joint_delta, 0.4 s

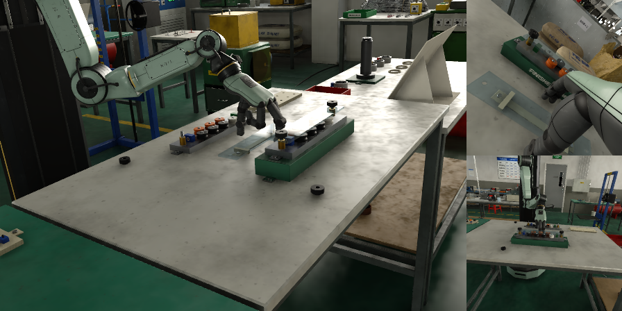R joints -36 6 105 -18 -79 28, 535 278 28, 0 0 -100, 99 11 0, 99, tips 20 -4 149, 30 113 152, 8 116 150, -13 49 79. Torso joints 655. Base. Camera 1269 -639 435, -63 69 -37, 76 65 -6

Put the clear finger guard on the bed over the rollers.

R500496492499512504473t499514500i500490498m500486500r500500499 B500500500
